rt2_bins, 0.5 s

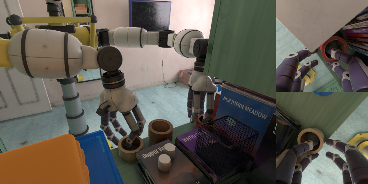R 779 -17 36, 13 5 -99, -91 -40 -14, 30, tips 30 -28 235, 29 28 235, -29 28 235, -29 -27 235. L 905 347 34, 9 -10 -99, 66 -74 14, 30, tips 30 28 235, 29 -28 234, -29 -28 234, -29 28 234. Camera 1203 -301 482, -69 59 -42, 65 76 -2

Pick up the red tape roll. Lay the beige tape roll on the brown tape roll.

0 128 128 128 128 128 128 230 128 132 128 128 124 128 128 124 128 128 133 128 128 128 128 128 128 128 229 128 124 128 128 132 128 128 132 128 128 124 128
